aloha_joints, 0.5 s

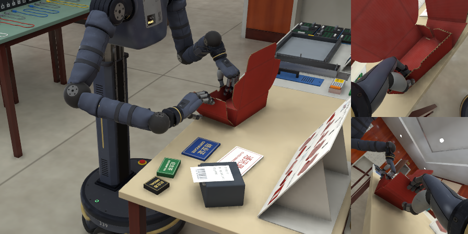R joints 1 43 -12 92 138 -63 -103, 449 -190 885, 30 77 -56, 9 57 82, 42, tips 15 20 124, 21 76 125, 4 78 125, -12 78 121, -28 79 109. L joints 6 14 -30 127 7 -88 16, 421 77 844, 1 -1 -100, -94 35 -1, 0, tips 16 -39 123, 21 -51 125, 5 -49 124, -13 -45 121, -27 -49 109. Torso joints 700. Base. Camera 1098 -1535 1624, -44 77 -46, 87 50 1
[0.098, 0.251, -0.527, 2.224, 0.116, -1.531, 0.284, 0.00, 0.016, -0.039, 0.123, 0.021, -0.051, 0.125, 0.005, -0.049, 0.124, -0.013, -0.045, 0.121, -0.027, -0.049, 0.109, 0.013, 0.749, -0.211, 1.613, 2.405, -1.101, -1.804, 0.44, 0.015, 0.020, 0.124, 0.021, 0.076, 0.125, 0.004, 0.078, 0.125, -0.012, 0.078, 0.121, -0.028, 0.079, 0.109, 0.700, 0.000, 0.000, 0.000]

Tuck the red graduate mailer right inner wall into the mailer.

[0.092, 0.252, -0.528, 2.210, 0.117, -1.519, 0.283, 0.00, 0.015, -0.070, 0.107, 0.019, -0.032, 0.115, 0.005, -0.041, 0.119, -0.012, -0.042, 0.120, -0.027, -0.049, 0.109, 0.090, 0.717, -0.337, 1.715, 2.298, -0.931, -1.711, 0.47, 0.015, 0.017, 0.125, 0.021, 0.076, 0.126, 0.004, 0.077, 0.126, -0.012, 0.078, 0.121, -0.028, 0.079, 0.109, 0.700, 0.000, 0.000, 0.000]
